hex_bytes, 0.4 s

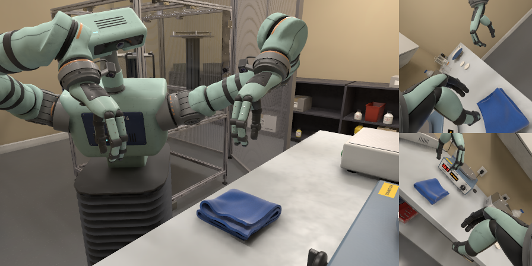R -150 163 438, 0 100 0, 70 0 -72, 33, tips 13 16 104, 18 62 105, 3 62 105. L 83 147 465, -4 99 -10, 56 10 82, 43, tips 12 -12 104, 18 -67 105, 4 -68 105. Camera 1181, 0 29 96, 100 0 0

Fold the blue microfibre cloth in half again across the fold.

7FD80380380080080097A800800800800800800800800800833A2F7727CD7D9459761800800800800800800800800800
